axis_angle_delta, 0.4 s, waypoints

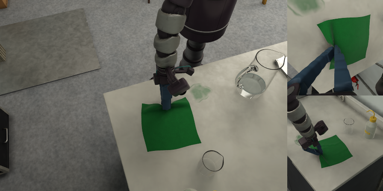R 412 477 870, 4 31 -95, 14 94 31, 1. Camera 624 868 1680, -14 -50 -85, -95 31 -2

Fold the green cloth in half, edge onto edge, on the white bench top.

position: -0.1 -0.3 0.4; rotation: -0.99 0.17 0.01 11.8; gripper: 0.0
